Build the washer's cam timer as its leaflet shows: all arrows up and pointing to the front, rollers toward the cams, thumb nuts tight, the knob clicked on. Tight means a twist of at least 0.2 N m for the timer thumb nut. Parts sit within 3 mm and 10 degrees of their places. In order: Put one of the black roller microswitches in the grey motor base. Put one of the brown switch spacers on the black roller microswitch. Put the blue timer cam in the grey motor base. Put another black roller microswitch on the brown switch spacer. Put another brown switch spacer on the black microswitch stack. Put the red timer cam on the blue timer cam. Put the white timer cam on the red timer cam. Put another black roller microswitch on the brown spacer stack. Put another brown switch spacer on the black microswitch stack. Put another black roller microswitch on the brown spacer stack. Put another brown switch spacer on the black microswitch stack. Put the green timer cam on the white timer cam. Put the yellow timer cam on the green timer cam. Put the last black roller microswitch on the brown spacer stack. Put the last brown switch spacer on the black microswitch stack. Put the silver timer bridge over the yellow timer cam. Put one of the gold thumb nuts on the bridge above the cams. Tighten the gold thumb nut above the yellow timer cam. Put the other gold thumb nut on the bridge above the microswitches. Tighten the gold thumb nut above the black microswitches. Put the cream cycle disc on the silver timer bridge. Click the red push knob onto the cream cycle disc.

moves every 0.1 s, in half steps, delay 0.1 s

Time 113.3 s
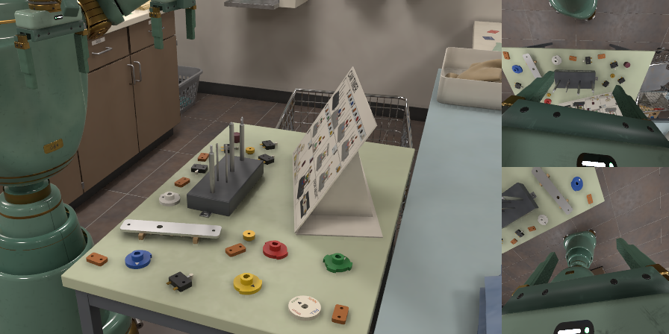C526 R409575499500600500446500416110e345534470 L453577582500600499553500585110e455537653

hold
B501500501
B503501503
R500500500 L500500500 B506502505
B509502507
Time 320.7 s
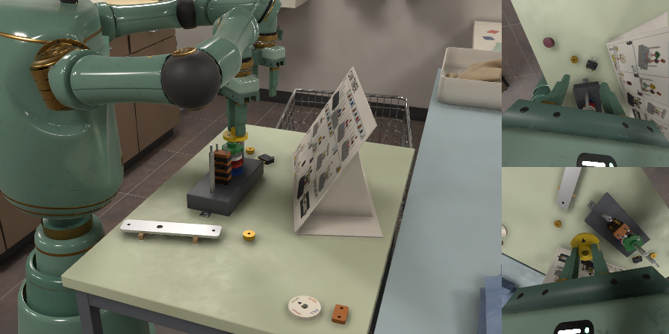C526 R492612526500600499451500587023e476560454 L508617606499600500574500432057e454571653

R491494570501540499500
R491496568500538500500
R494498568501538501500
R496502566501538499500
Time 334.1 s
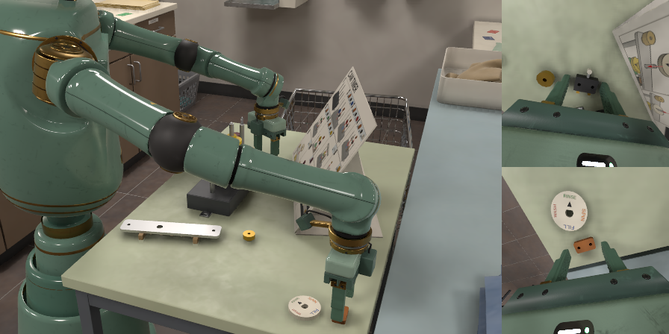C526 R540659438500600500541500591058e471584447 L510663598500600500563500423057e453600642

hold
hold
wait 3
L497492500
L499484499
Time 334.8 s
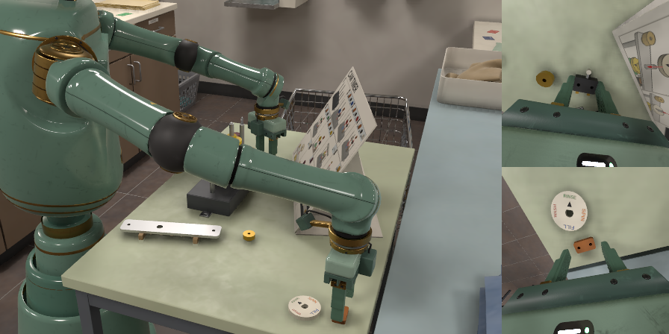C526 R540659438500600500541500591058e471584447 L511663598500600500563500423040e453600641

L500474500
L500464500
L499448499
L499436501
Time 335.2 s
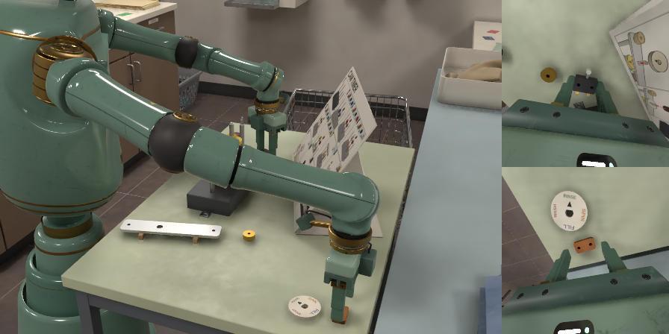C526 R540659438500600500541500591058e471584447 L511658598500600500563500423040e453597643

L497422503501496501500
L497412503501492501500
L497408500500488503500
L496408496499484501500
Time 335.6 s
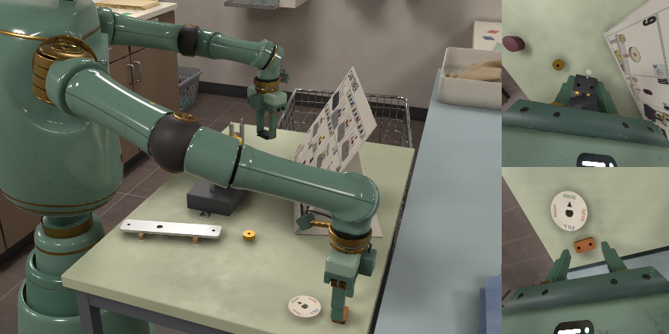C526 R540659439500600500541500591058e471584447 L510642598500600500566500425040e455588645

L489410485500482500500
L480418472501480501500
L469432452501480501500
L460448436500482500500
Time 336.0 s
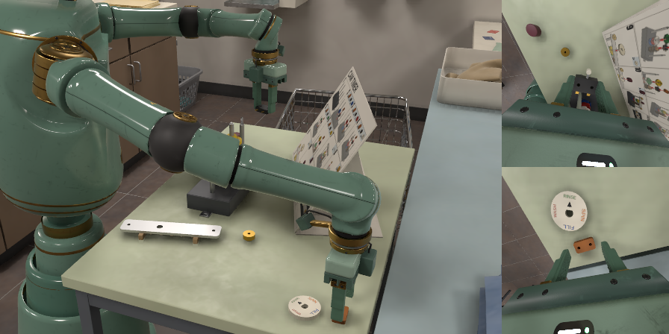C526 R540659439500600500541500591058e471584447 L508623595500600500575500434040e457575645

L454464423499482501500
L451474420499482501500
L452484419499482501500
L454488417500482500500
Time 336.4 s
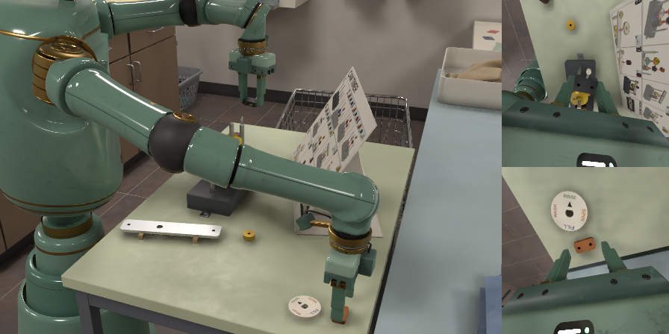C526 R540659438500600500541500591058e471584447 L499615580500600500584500445040e459566639

L455492416500482500500
L455494416499482501500
L459504420499482501500
L462516426500484500500
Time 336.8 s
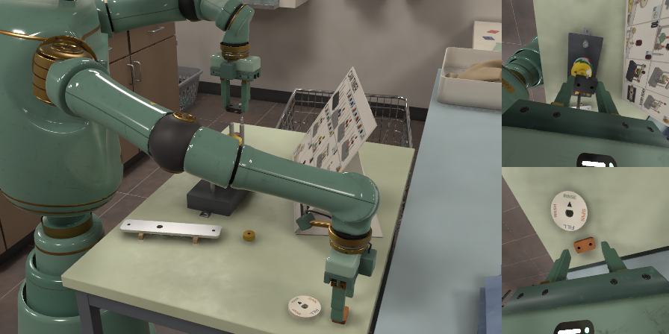C526 R540659438500600500541500591058e471584447 L489613562499600500590501457040e461560628

L470532441500490500500
L479542459499494499500
L490544480497496500500
L496540493
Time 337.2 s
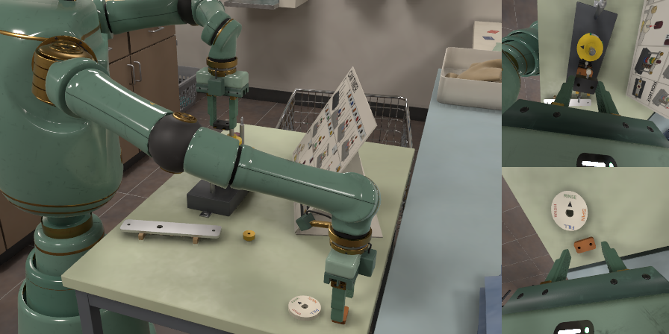C526 R540659438500600500541500591058e471584447 L483619549499600501594501465040e462562618

L499528499
L500516500
L499508501
hold
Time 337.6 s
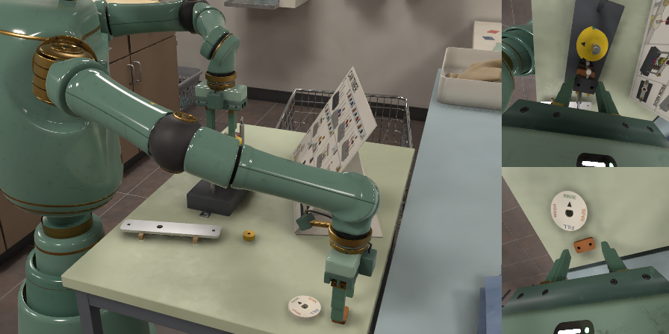C526 R540659438500600500541500591058e471584447 L482626547499600500594501466040e463567617

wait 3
L499500501
L499502501
L499504501
L500504500
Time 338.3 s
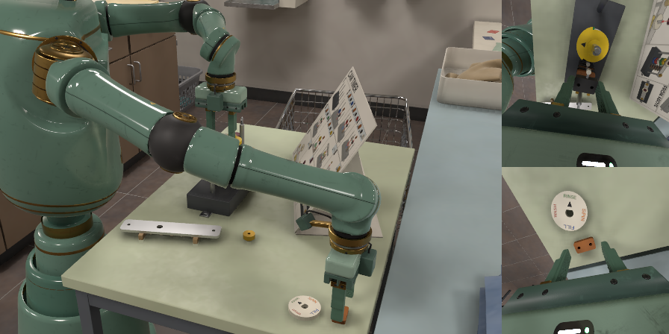C526 R540659438500600500541500591058e471584447 L482627548499600500594501466040e463567617

L500506500
L497506500
L497506500
L499506501
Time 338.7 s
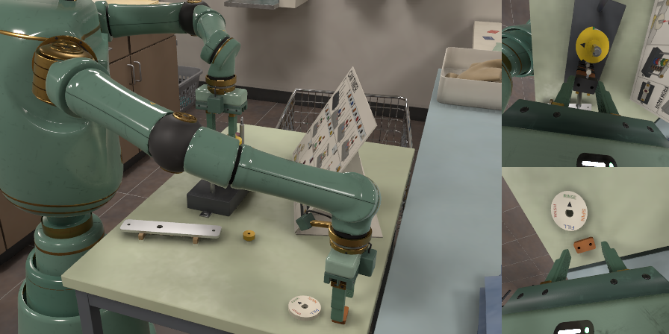C526 R540659438500600500541500591058e471584447 L482628548499600500594501466040e463568617

L499508501
L499508501
L500508500
L499506499
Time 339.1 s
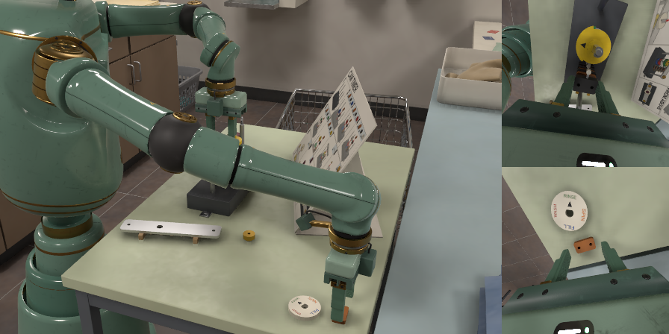C526 R540659438500600500541500591058e471584447 L482630548499600500594501466040e463569617

L497506500
L499506501
L499506501
hold
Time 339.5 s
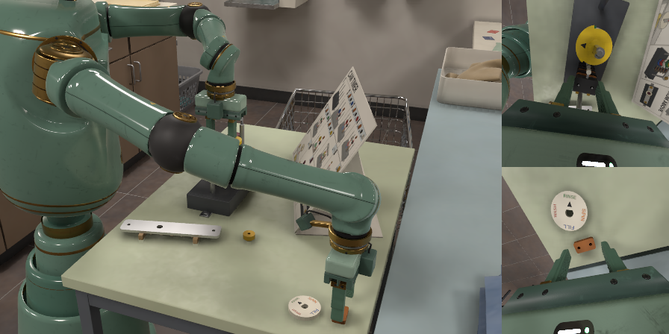C526 R540659438500600500541500591058e471584447 L482632548499600500594501466040e463570617

L499502501
L500502500
hold
hold
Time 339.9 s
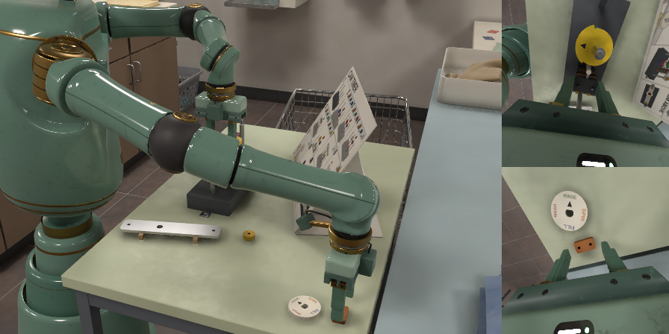C526 R540659438500600500541500591058e471584447 L482632548499600500594501466040e463571617

hold
L497498500500500500515
L497498500500500500513
hold
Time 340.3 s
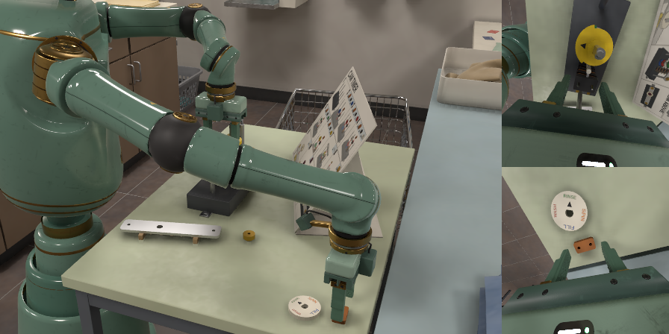C526 R540659438500600500541500591058e471584447 L482632548499600500594501466055e463571617

hold
L499484501
L499458501
L499436501
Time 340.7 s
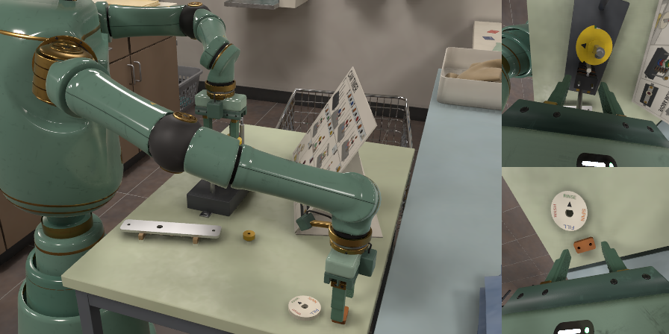C526 R540659438500600500541500591058e471584447 L482630548499600500594501466053e463570617

L497430500
L499446499
hold
L500494500
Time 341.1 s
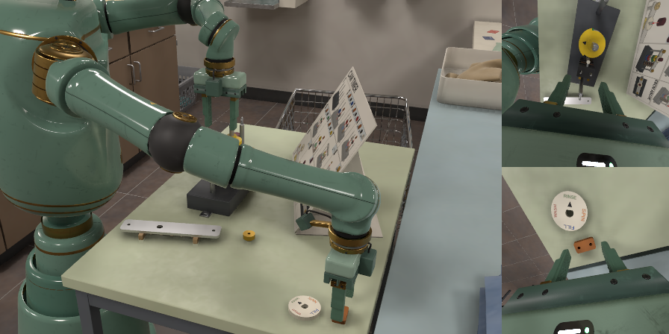C526 R540659438500600500541500591058e471584447 L482618548499600500594500466053e462561617

L499500501
hold
L498498504500500500493
L500496508
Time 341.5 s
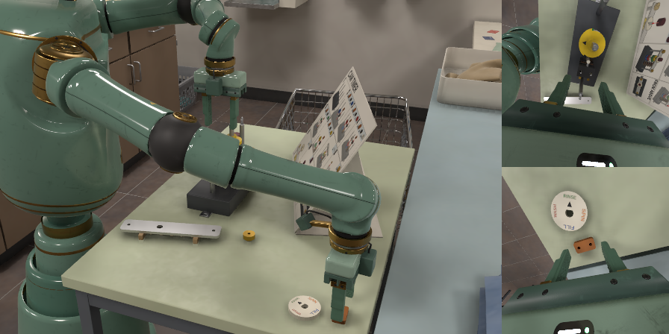C526 R540659438500600500541500591058e471584447 L482618548499600500594501466053e462561617

L503494521
L507492534
L511490550500502500500
L514490566500506500500
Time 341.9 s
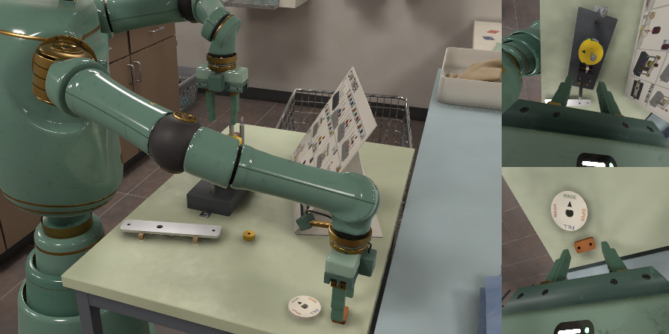C526 R540659438500600500541500591058e471584447 L483616553499600500594501466046e462560621

L519492577500508500500
L521496584500510500500
L522502589503510500500
L523506593503508500500
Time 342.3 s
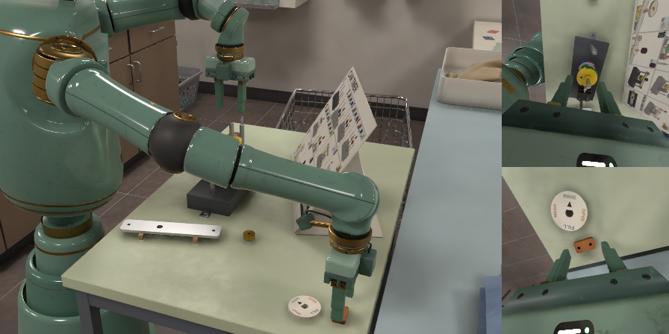C526 R540659439500600500541500591058e471584447 L488615570499600499592500460046e460561635

L523508593500508500500
L523508593500508500500
L522516592500508500500
L523528587501508499500
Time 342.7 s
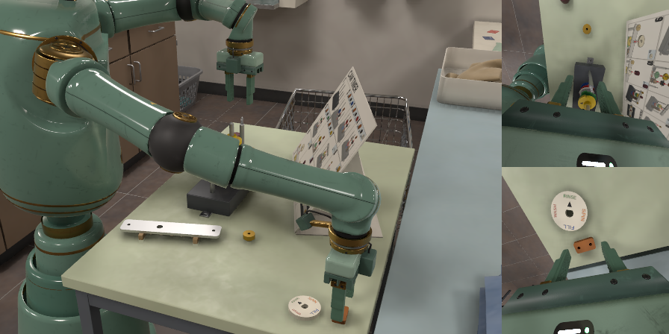C526 R540659439500600500541500591058e471584447 L493617591499600499589500454046e454565650

L524546579503508500500
L521562567501508501500
L515574552500508500500
L509584533501508499500
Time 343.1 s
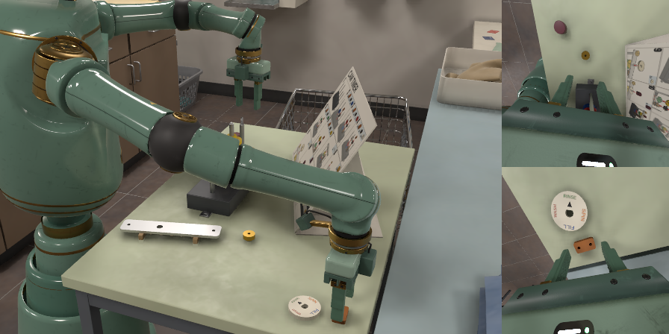C526 R540659439500600500541500591058e471584447 L498629607499600500586501449046e450574659

L505586517501506499500
L502582509
L501570501
L499558499
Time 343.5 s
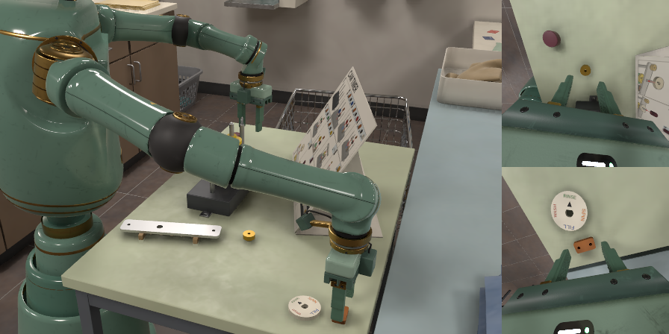C526 R540659439500600500541500591058e471584447 L499647611499600500584501446046e447586660

L499542501
L499526501
L499512501
hold
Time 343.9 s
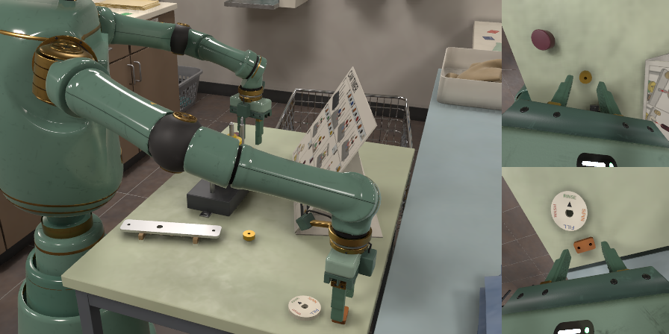C526 R540659439500600500541500591058e471584447 L499655611499600500584501446046e446592659

L499500499
hold
hold
R499500501500494500500
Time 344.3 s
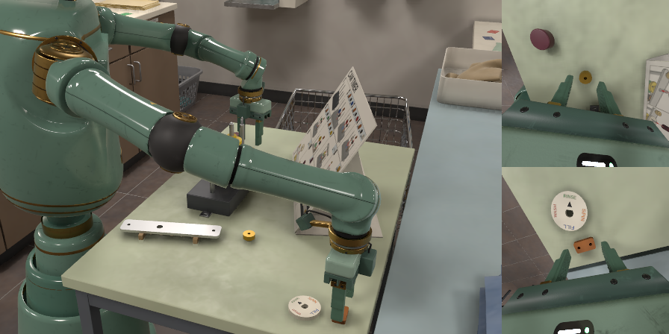C526 R540659438500600500541500591058e471584447 L499655610499600500584501446046e446592659

R497504500500486500500
R496506498500484500500
R497506500
R497508500
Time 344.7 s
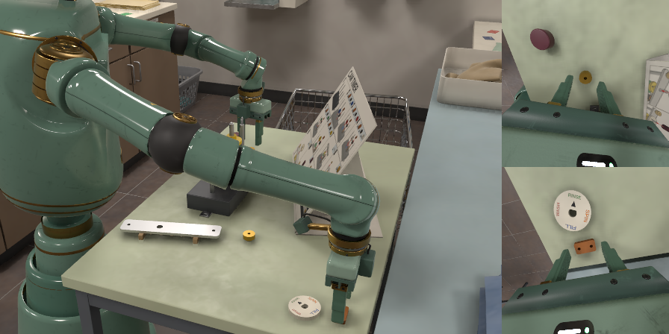C526 R540660438500600500533500594058e471584447 L499655610499600500584501446046e446592659

R497508500
R499508501
R500508500
R500506500
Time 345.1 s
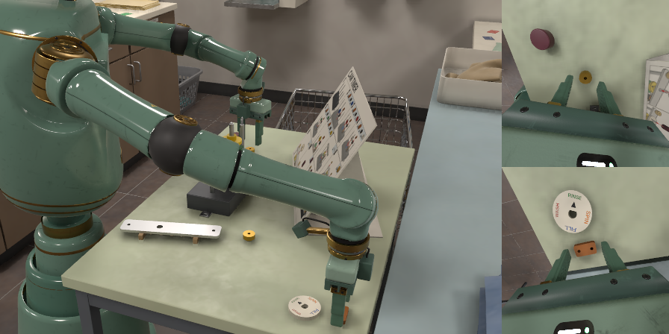C526 R539662439500600500533500594058e471585447 L499655610499600500584501446046e446592659

R499504501
R497504500
R499502499
hold
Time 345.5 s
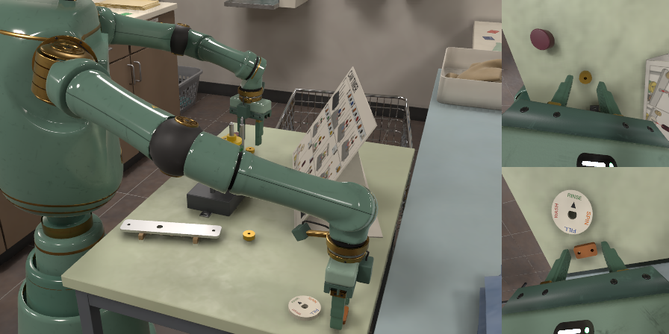C526 R539663438500600500533500594058e471586448 L499655610499600500584501446046e446592659

hold
hold
R500500500500500500470
hold
hold
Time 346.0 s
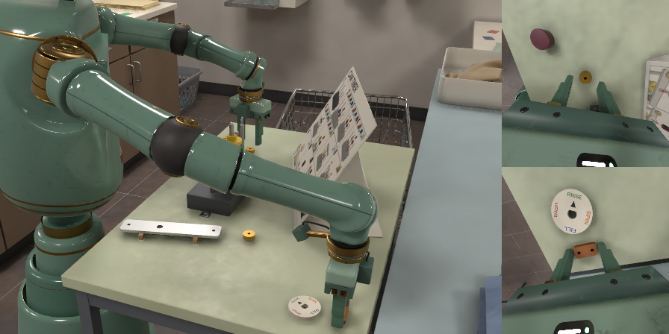C526 R539663438500600500533500594039e471586448 L499655610499600500584501446046e446592659

R497498500
hold
hold
hold
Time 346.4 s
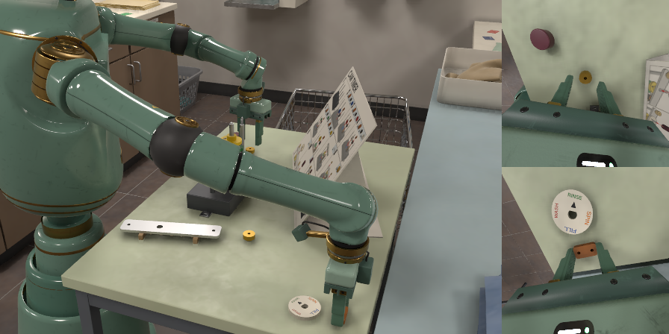C526 R539663438500600500533500594040e471586448 L499655610499600500584501446046e446592659

R500494500
R497486500
R496476501
R496468501500496500500 L499498501
R491456505500490500500
